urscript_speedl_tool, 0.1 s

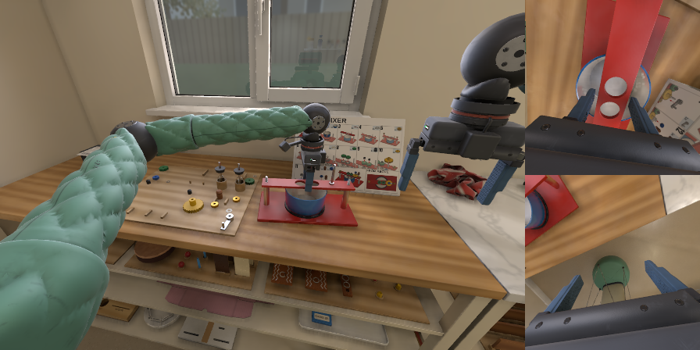R 320 200 313, 0 100 0, 93 0 -37, 110. L 148 351 595, 0 100 0, 8 0 100, 60. Base. Camera 461, 0 48 88, 100 0 0

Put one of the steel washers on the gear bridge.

speedl(in_tool([0.000, 0.000, 0.000, 0.00, 0.00, 0.00]), a=5) # right
rq_move(0) # right
speedl(in_tool([0.029, 0.000, -0.059, 0.02, 0.01, 0.08]), a=5) # left
rq_move(116) # left
set_base([0.000, 0.000, 0.00])
